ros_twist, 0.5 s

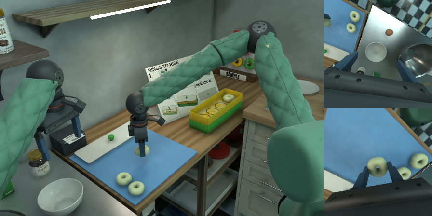R 684 -318 84, 1 -1 -100, -61 79 -2, 51. L 740 -8 296, 0 0 -100, 0 100 0, 110. Base. Camera 158 413 759, 44 -76 -48, -88 -48 -4

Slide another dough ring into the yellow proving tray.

right_twist: {linear: {x: 0.017, y: -0.179, z: 0.046}, angular: {x: -0.08, y: -0.04, z: -0.02}}
right_gripper: {position: 0.051}
left_twist: {linear: {x: 0.000, y: 0.000, z: 0.000}, angular: {x: 0.00, y: 0.00, z: 0.00}}
left_gripper: {position: 0.110}
cmd_vel: {linear: {x: 0.000, y: 0.000}, angular: {z: 0.000}}
